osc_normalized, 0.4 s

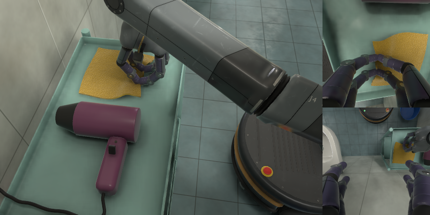R 730 -10 1101, 0 0 -100, 0 100 0, 151, tips 22 -87 176, 22 87 176, -22 87 176, -22 -87 176. L 661 214 823, 13 -1 -99, 99 -7 13, 0, tips 22 9 173, 22 -3 171, -22 -5 172, -22 8 172. Camera 538 698 1356, 9 -58 -81, -99 -15 -1

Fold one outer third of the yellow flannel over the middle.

[0.000, 0.000, 0.000, 0.000, 0.000, 0.000, -1.00, 0.000, 0.000, 0.000, 0.000, 0.000, 0.000, 0.000, 0.000, 0.000, 0.000, 0.000, 0.000, 0.001, -0.001, -0.003, 0.000, 0.000, 0.000, 1.00, 0.000, -0.008, -0.002, 0.000, 0.006, -0.006, 0.000, 0.006, 0.001, 0.000, -0.007, -0.002]
